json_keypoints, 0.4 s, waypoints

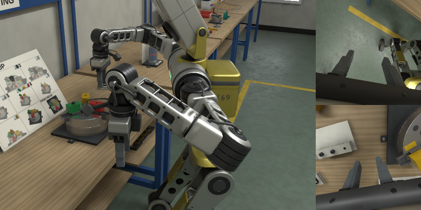R 391 -279 140, 0 0 -100, 27 96 0, 32. L 260 420 222, 0 0 -100, -13 -99 0, 62. Base. Camera 210 1190 725, -4 -90 -43, -100 4 2
{"right": {"points": [390.9, -279.6, 259.5, 384.5, -304.6, 139.5, 398.4, -254.3, 139.6]}, "left": {"points": [259.6, 419.7, 341.6, 254.3, 379.2, 221.6, 265.2, 460.0, 221.6]}, "base": [0.0, 0.0, 0.000]}

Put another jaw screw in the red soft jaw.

{"right": {"points": [354.3, -360.7, 217.7, 362.2, -385.5, 97.7, 346.6, -335.7, 97.7]}, "left": {"points": [259.5, 419.5, 341.6, 254.3, 379.2, 221.6, 265.3, 460.0, 221.7]}, "base": [-0.1, 0.0, 0.000]}
